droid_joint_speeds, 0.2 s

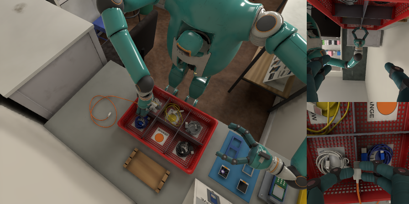R joints 111 32 -116 91 108 -51 70, 459 -45 875, 4 0 -100, 100 0 4, 10, tips 0 -16 129, 12 11 130, -12 13 131. L joints 63 80 -84 68 9 88 -30, 439 325 1017, 1 -100 -8, 100 1 0, 110, tips 0 64 145, 12 -63 146, -12 -63 147. Torso joints 487. Base. Camera 707 174 1620, -37 -26 -89, -56 83 -1

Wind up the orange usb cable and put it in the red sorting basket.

[0.00, 0.00, 0.00, 0.00, 0.00, 0.00, 0.00, 1.00, 0.000, -0.005, 0.004, 0.000, 0.000, 0.000, 0.000, 0.000, 0.000, 0.00, 0.00, 0.00, 0.00, 0.00, 0.00, 0.00, 0.13, 0.000, 0.000, 0.000, 0.000, 0.000, 0.000, 0.000, 0.000, 0.000, 0.000, 0.000, 0.000, 0.00]
